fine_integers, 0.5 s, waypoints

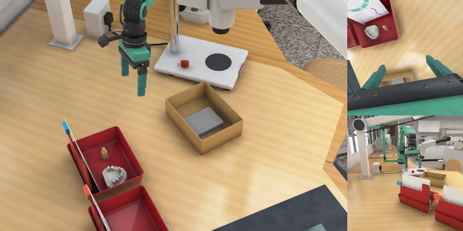R 621 8 1062, 24 0 -97, -65 -74 -16, 108. Camera 1513 496 2024, -62 -25 -74, -36 93 -1
62123,815,106194,-28291,10930,-3408,10763

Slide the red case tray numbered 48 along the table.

66056,-13819,105055,-28060,11298,-5647,10763
